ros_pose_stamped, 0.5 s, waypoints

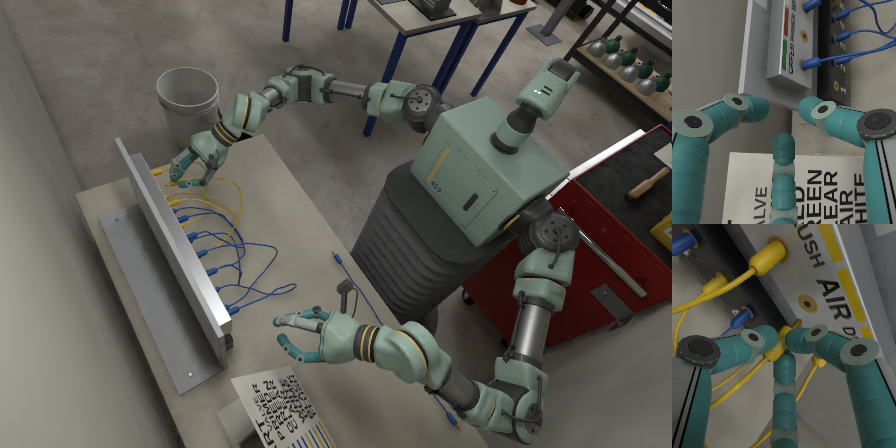R 631 -403 197, 76 -1 -65, 32 -87 38, 10, tips 0 -14 146, 9 5 144, -13 8 147. L 614 75 295, 52 -69 -50, -85 -41 -32, 26, tips 0 21 147, 18 -10 146, -18 -11 147. Base. Camera 787 238 1018, -44 -35 -83, -81 55 20
right_pose: {position: {x: 0.6311, y: -0.4028, z: 0.1966}, orientation: {x: 0.879, y: 0.231, z: 0.403, w: 0.110}}
right_gripper: {position: 0.0102}
right_thumb: {thumb_x: 0.0000, thumb_y: -0.0141, thumb_z: 0.1458}
right_index: {index_x: 0.0087, index_y: 0.0048, index_z: 0.1445}
right_middle: {middle_x: -0.0129, middle_y: 0.0081, middle_z: 0.1466}
left_pose: {position: {x: 0.6141, y: 0.0747, z: 0.2948}, orientation: {x: 0.688, y: -0.527, z: 0.482, w: 0.133}}
left_gripper: {position: 0.0262}
left_thumb: {thumb_x: 0.0000, thumb_y: 0.0208, thumb_z: 0.1466}
left_index: {index_x: 0.0183, index_y: -0.0105, index_z: 0.1463}
left_middle: {middle_x: -0.0185, middle_y: -0.0106, middle_z: 0.1468}
base: {forward: 0.0000, left: 0.0000, turn_left: 0.000}

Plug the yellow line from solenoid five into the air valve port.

right_pose: {position: {x: 0.6413, y: -0.3982, z: 0.1988}, orientation: {x: 0.895, y: 0.243, z: 0.362, w: 0.093}}
right_gripper: {position: 0.0000}
right_thumb: {thumb_x: 0.0000, thumb_y: -0.0120, thumb_z: 0.1446}
right_index: {index_x: 0.0082, index_y: 0.0049, index_z: 0.1443}
right_middle: {middle_x: -0.0102, middle_y: 0.0049, middle_z: 0.1451}
left_pose: {position: {x: 0.6143, y: 0.0748, z: 0.2947}, orientation: {x: 0.688, y: -0.527, z: 0.481, w: 0.133}}
left_gripper: {position: 0.0267}
left_thumb: {thumb_x: 0.0000, thumb_y: 0.0216, thumb_z: 0.1468}
left_index: {index_x: 0.0184, index_y: -0.0105, index_z: 0.1462}
left_middle: {middle_x: -0.0187, middle_y: -0.0109, middle_z: 0.1469}
base: {forward: 0.0000, left: 0.0002, turn_left: 0.000}
